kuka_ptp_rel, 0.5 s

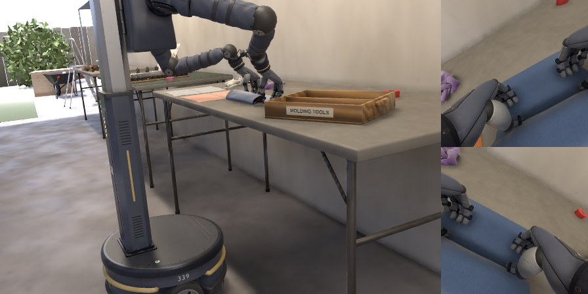R joints 68 37 -101 102 36 -55 91, 516 -89 819, -13 21 -97, 99 -2 -14, 25, tips 15 26 124, 21 67 125, 4 67 125, -12 67 121, -27 70 110. L joints 28 22 -46 99 21 -75 51, 519 60 819, -14 -20 -97, -99 2 14, 26, tips 15 -26 124, 21 -67 125, 4 -66 125, -12 -66 121, -28 -70 109. Torso joints 737. Base. Camera -418 -1678 1086, 39 89 -25, 91 -42 -8

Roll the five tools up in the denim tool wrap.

R: PTP_REL {A1 -0.30, A2 -0.11, A3 0.20, A4 -0.72, A5 -0.79, A6 0.73, A7 0.02}
R: GRIP(39.3)
R: SET_thumb({thumb_x -0.1, thumb_y -4.0, thumb_z 0.0})
R: SET_index({index_x 0.0, index_y 4.3, index_z 0.0})
R: SET_middle({middle_x 0.1, middle_y 7.1, middle_z 0.3})
R: SET_ring({ring_x -0.9, ring_y 8.7, ring_z 0.2})
R: SET_little({little_x -0.1, little_y 4.2, little_z 0.0})
L: PTP_REL {A1 0.04, A2 -0.15, A3 -0.10, A4 -0.67, A5 -0.61, A6 1.01, A7 -0.19}
L: GRIP(39.4)
L: SET_thumb({thumb_x -0.2, thumb_y 4.0, thumb_z 0.0})
L: SET_index({index_x 0.0, index_y -4.1, index_z 0.0})
L: SET_middle({middle_x 0.1, middle_y -7.4, middle_z -0.3})
L: SET_ring({ring_x -1.0, ring_y -7.3, ring_z 0.4})
L: SET_little({little_x 0.0, little_y -4.2, little_z 0.0})
